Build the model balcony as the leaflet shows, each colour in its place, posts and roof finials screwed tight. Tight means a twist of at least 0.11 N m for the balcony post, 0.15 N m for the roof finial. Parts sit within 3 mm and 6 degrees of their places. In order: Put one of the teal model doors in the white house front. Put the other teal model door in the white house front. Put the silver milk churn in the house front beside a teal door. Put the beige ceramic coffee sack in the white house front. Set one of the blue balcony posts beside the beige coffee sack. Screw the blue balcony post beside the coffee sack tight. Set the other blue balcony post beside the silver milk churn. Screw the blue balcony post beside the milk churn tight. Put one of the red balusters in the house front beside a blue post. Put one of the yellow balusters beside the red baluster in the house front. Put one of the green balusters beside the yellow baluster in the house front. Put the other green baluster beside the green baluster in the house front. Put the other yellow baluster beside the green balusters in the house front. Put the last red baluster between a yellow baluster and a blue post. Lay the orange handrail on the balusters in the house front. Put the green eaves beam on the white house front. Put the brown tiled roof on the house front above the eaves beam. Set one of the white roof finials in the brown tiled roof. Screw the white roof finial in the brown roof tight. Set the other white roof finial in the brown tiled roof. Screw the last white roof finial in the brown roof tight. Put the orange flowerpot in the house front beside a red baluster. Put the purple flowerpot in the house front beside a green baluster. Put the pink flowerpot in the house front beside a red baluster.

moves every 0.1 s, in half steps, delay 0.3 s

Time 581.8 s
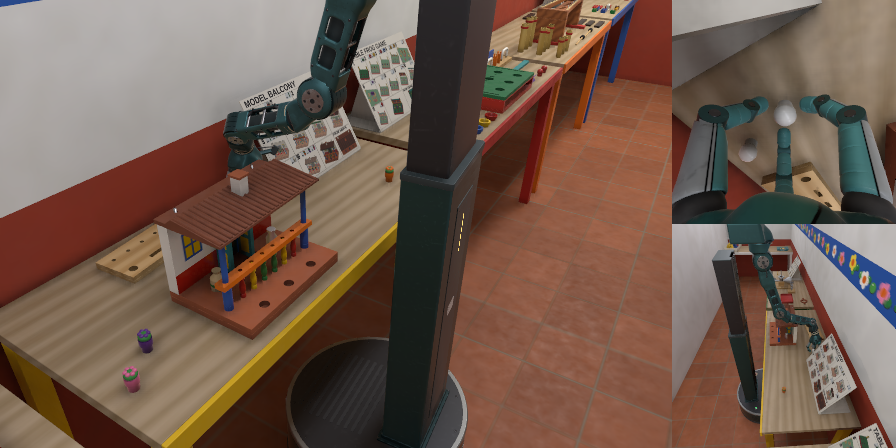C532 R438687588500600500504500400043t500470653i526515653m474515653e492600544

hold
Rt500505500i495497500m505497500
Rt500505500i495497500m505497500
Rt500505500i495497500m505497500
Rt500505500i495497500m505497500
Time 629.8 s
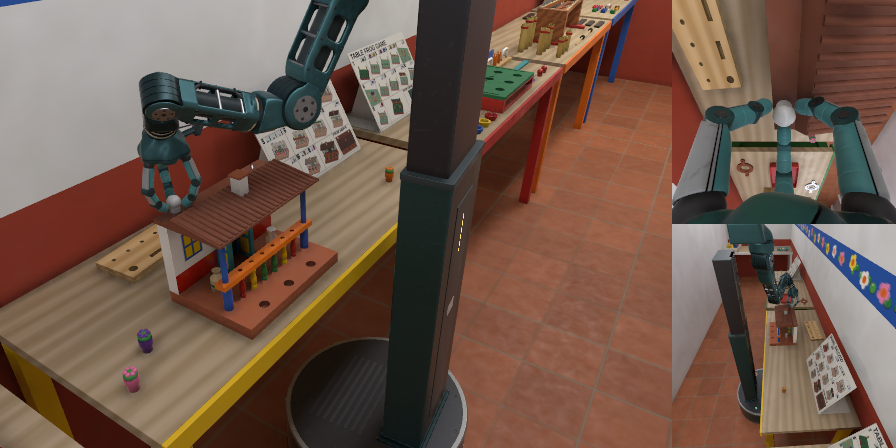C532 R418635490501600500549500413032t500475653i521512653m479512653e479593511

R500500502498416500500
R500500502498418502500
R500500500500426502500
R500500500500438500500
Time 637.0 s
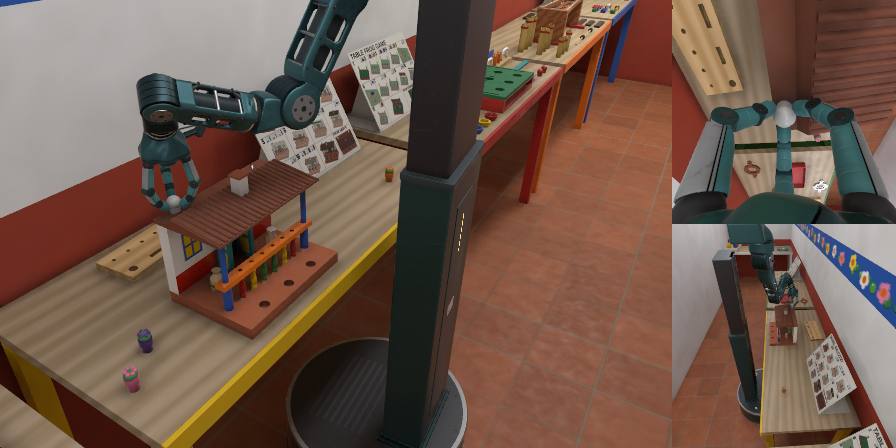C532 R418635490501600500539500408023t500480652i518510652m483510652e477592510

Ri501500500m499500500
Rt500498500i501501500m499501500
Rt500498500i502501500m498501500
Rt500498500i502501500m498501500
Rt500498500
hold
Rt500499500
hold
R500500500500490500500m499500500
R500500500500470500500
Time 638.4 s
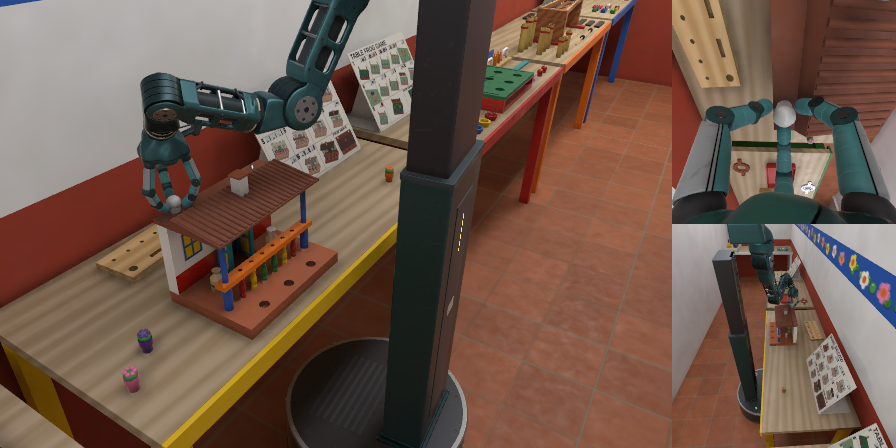C532 R418635490501600500553500415032t500476653i521512653m479512653e479593511

R500500502500418500500
R500500502500418502500
R500500500498424502500
R500500502498438500500
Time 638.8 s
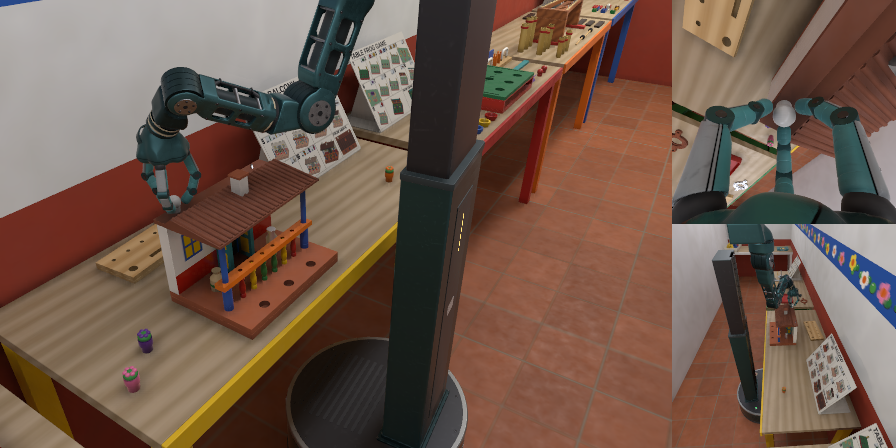C532 R418635490501600501592499461032t500476653i521512653m479512653e485597516

R502498502500458500500
R500498500
hold
hold
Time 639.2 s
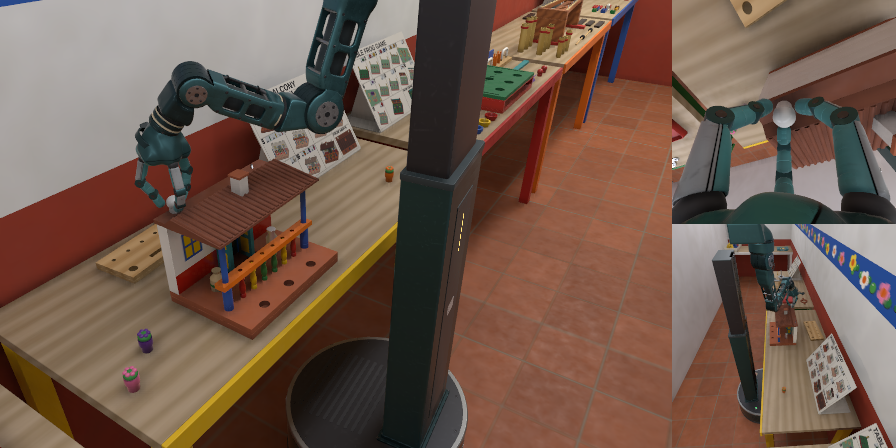C532 R418635490501600501599499512032t500476653i521512653m479512653e489599521

R500500500500500500500t500505500i494497500m505497500
hold
Rt500505500i494497499m505497500
Rt500503500i499499499m501500500
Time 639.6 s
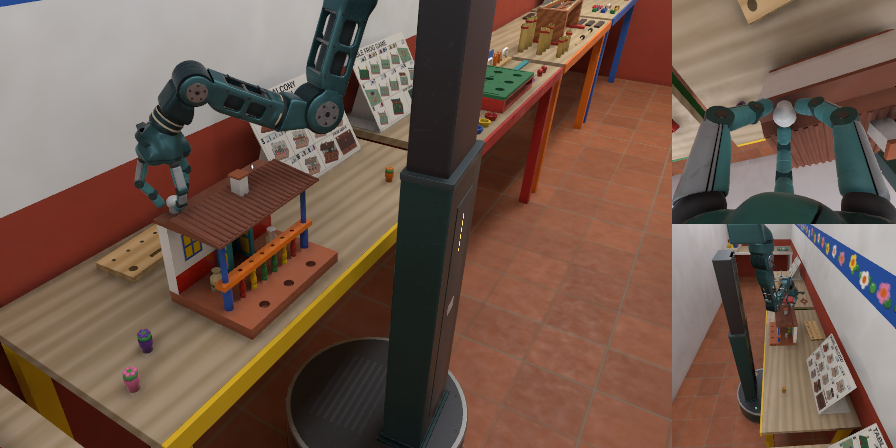C532 R418635490500600501599500516032t500476653i521512653m479512653e490599522

R500502500500510500500t500504498i494496497m506497497
R500502500500526500500t500507497i489494495m510494495
R502500500500542500500t500509495i486492493m513493493
R502500500500556500500
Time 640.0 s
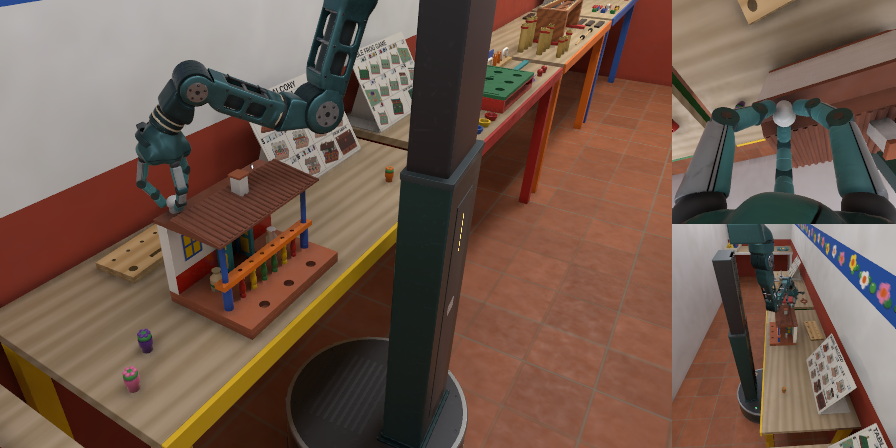C532 R418635490500600501599500515025t500480653i518510653m481511653e490599522

R500500500500564500500m512493494
R500498498500568500500t500508497
R500498498500568500500
R500500498500566500500
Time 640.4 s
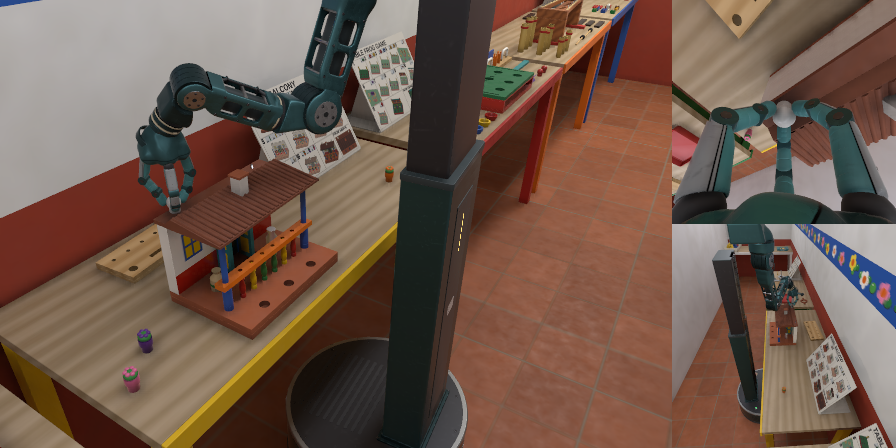C532 R418635490501600500598500480022t500481652i517510653m483510652e488598520

R500500498500566500500
R500500498500568500500
R500500498500562498500
R500500498500550498500
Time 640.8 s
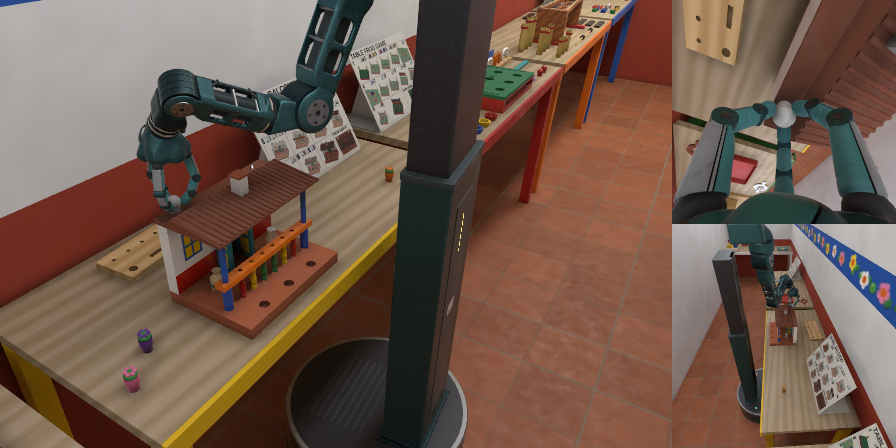C532 R418635490500600500576500435022t500481652i517510653m483510652e484596515

R500498498500532500500t500504498i494496497m506497497
R500498498500514500500t500501500i499500500m500500501
Rt500499500i501500500m499500500
Rt500498500i501501500m499501500
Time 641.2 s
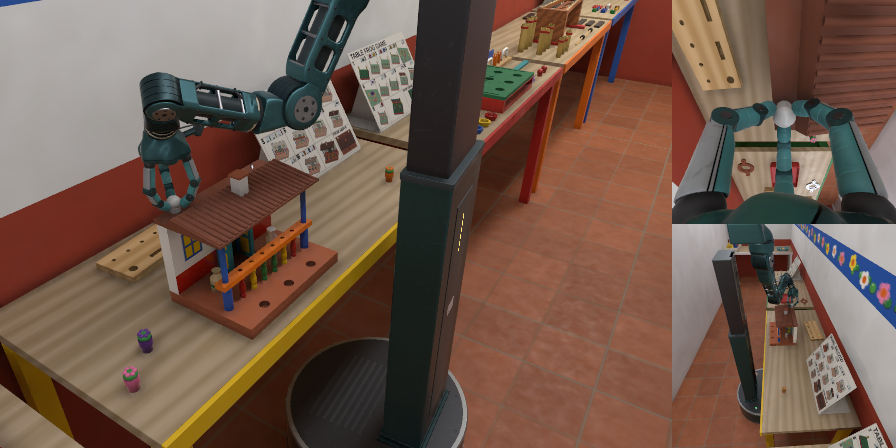C532 R418635490500600500542499409023t500481652i517510653m483510652e478593511

Rt500498499i501501499m498501499
Rt500498499i502501499m498501499
Rt500498500i502501500m498501500
Ri502501500m498501500
R500500502500488500500i502501500
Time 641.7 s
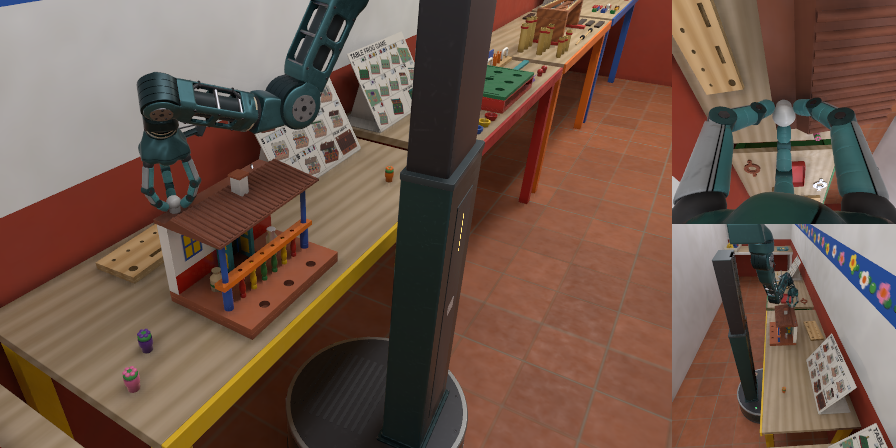C532 R418635490500600499539499408027t500478652i519511653m481511653e477592510

R500502502500468500500t500499500
R502502500500448500500
R502500500500430500500
R500500500500420500500
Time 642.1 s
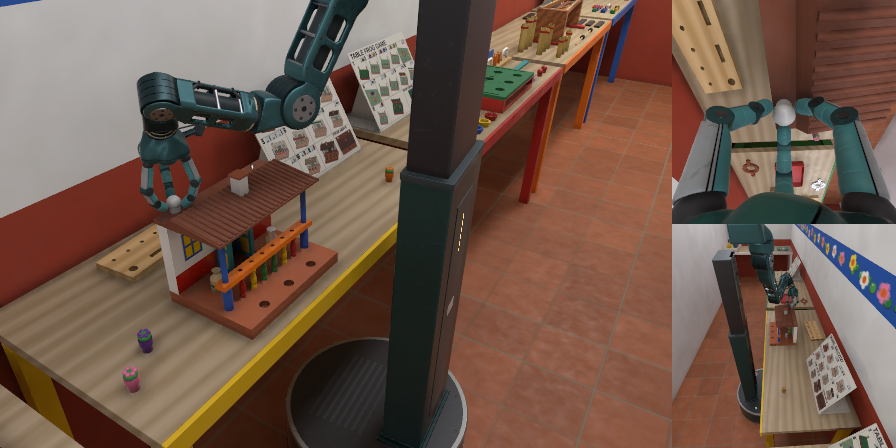C532 R418635489500600500543499409032t500476652i521512653m479512652e478592510

R500500502500418500500
R500500502500416500500
R500500502500416502500
R500498500498424502500
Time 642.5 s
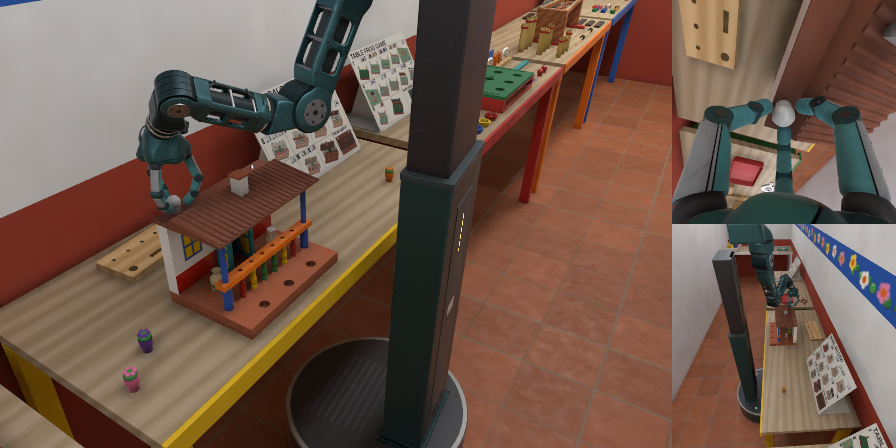C532 R418635489501600500580499440033t500475652i522513653m478512652e484596515

R500498500498438500500
R500500500500460500500
R500500500500482500500
hold
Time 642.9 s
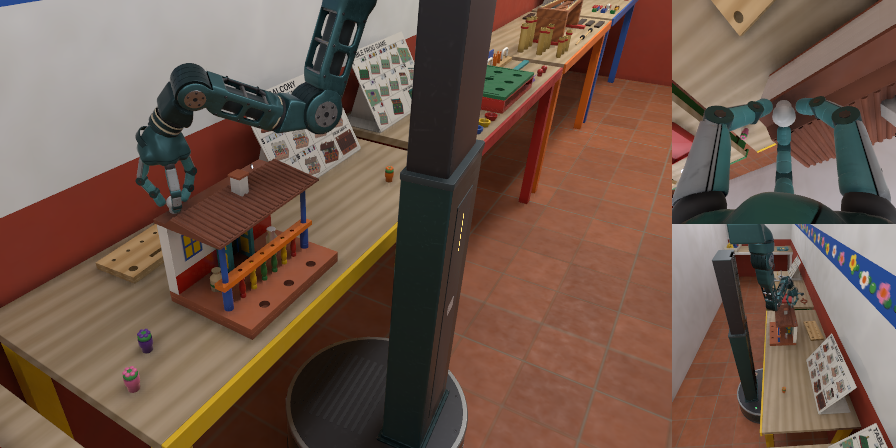C532 R418635489501600501600499497033t500475652i522513653m478512652e489599521

hold
Rt500505500i495497500m504498500
hold
Rm504498500
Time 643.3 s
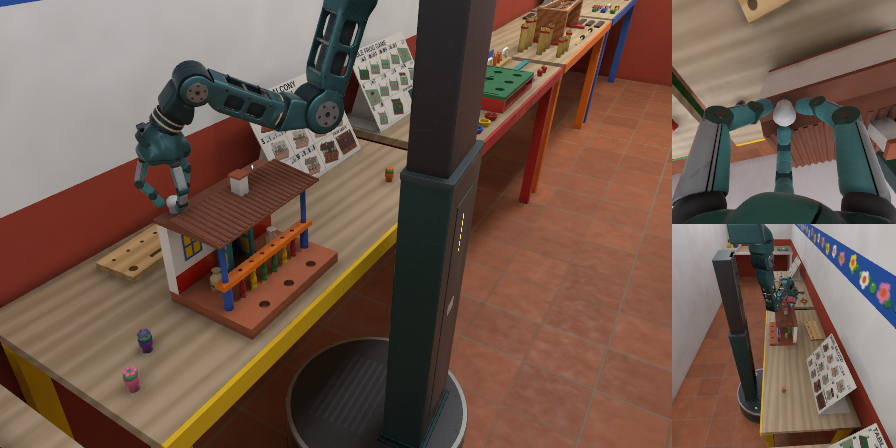C532 R418635489501600501599499516033t500475652i522513653m478512652e490599522

Rt500499500i499500500m504498500
R500500500500510500500t500499500m504498500
R500500500500526500500t500503499i496498498m502499499
R500500500500542500500t500507498i491495497m506497497
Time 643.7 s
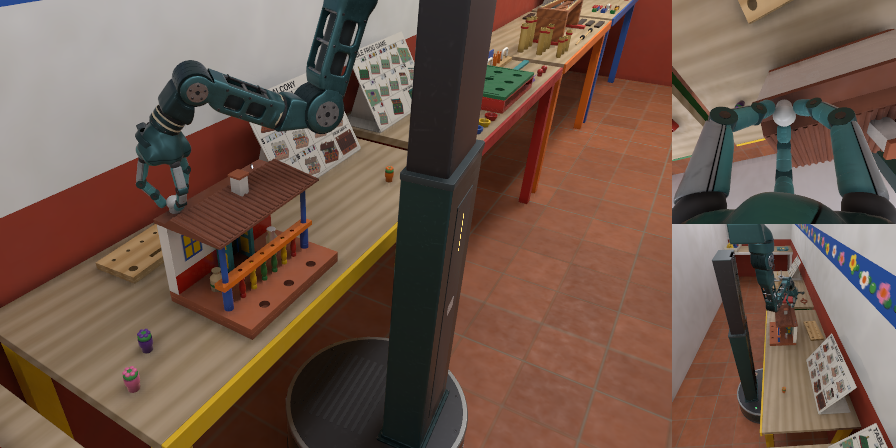C532 R418635489501600501599499516026t500479653i519511653m482511652e490599522

R500500500500556500500t500508498i490494496m508496496
R498500500500566500500t500507497i491495496
R500500500502568500500
R500500500502566500500t500507497i491495496m509495496
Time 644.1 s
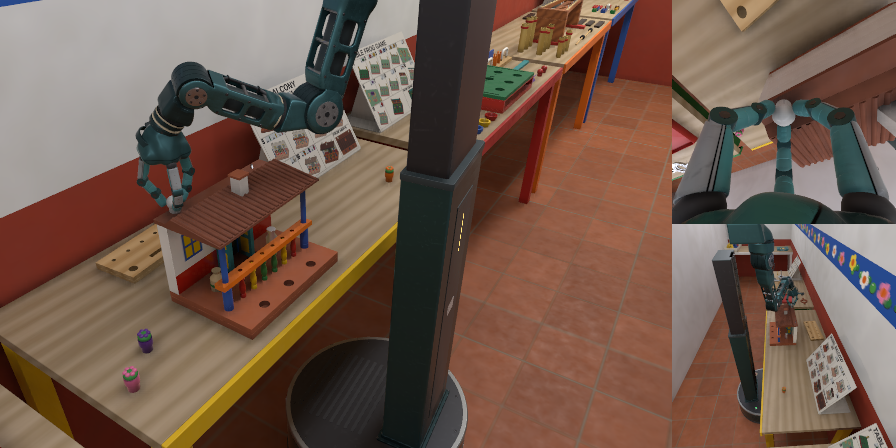C532 R418635490501600500600499492024t500479652i518510653m483510652e489599521

R500500500500568500500i490495495m509495495
R500500500500568500500
R500500500500566500500t500508497
R500500500500560500500
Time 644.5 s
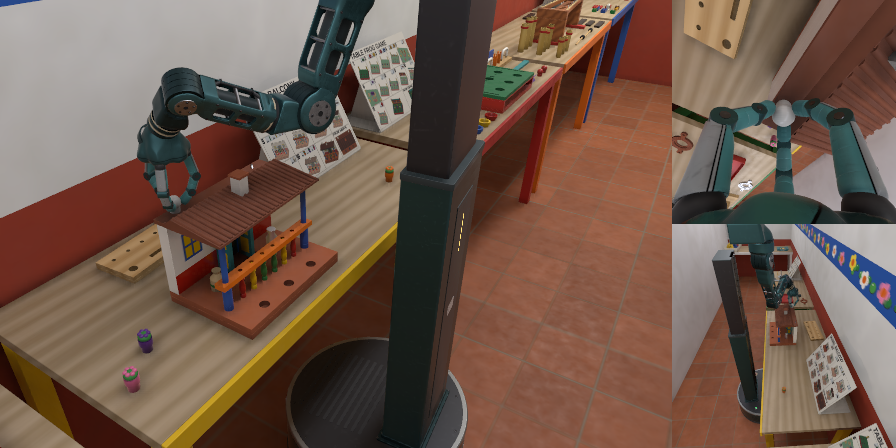C532 R418635489501600500583500445023t500480652i517510653m483510652e485597516

R500500502500550498500
R500500502500534498500
Rt500507497i492496496m507495496
Rt500506498i492496497m507496497
